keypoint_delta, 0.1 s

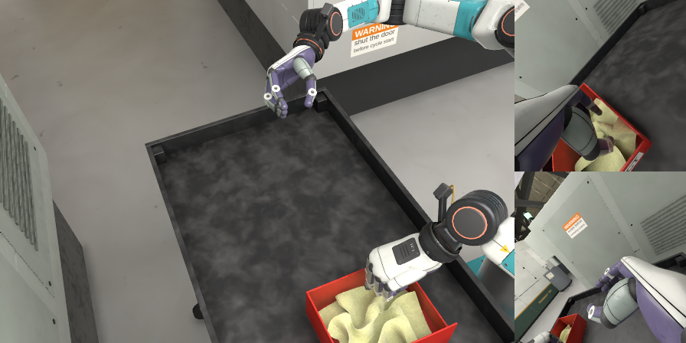R 25 609 714, 19 26 -95, -98 0 -20, 33, tips 15 24 122, 21 72 123, 4 72 123, -13 72 119, -28 74 108. L 166 788 430, -1 100 0, 100 1 10, 24, tips 15 -17 122, 15 -77 123, 6 -36 87, -8 -31 78, -18 -32 70. Camera 1698, -6 74 67, 100 8 0

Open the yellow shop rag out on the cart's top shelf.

R500500500496500499504500501t500499500i500500500m500500500l500500500 L500518500495499499504499500t500500500i500500500m501500500r500500500l500500501
